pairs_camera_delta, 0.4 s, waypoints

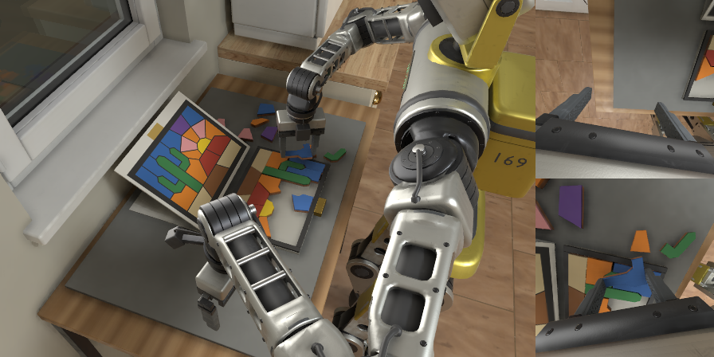R 78 -71 1090, 0 66 75, 99 -8 7, 68. L -58 194 722, -1 66 75, 50 -65 58, 110. Base. Camera 839, 0 -66 -75

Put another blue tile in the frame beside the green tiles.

R: position x=+3 y=+39 z=-31 rotation rx=-0.1 ry=+11.3 rz=+12.8 grip=-3 | base forward=+0 left=+0 turn_left=+0.0
